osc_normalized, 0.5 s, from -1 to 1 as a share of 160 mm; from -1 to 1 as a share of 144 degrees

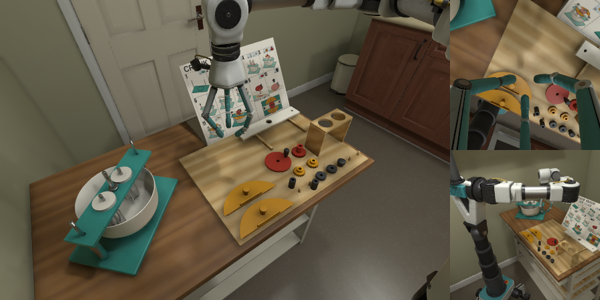R 448 -306 207, 1 0 -100, -52 -86 0, 35, tips 0 -24 199, 21 12 199, -21 12 199. Base. Camera 216 132 616, 35 -62 -70, -89 -45 -5

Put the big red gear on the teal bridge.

[-0.496, -0.571, -0.100, 0.000, 0.000, -0.066, 0.61, 0.000, 0.000, 0.000, 0.000, 0.000, 0.000, 0.000, 0.000, 0.000, 0.000, 0.000, 0.000]
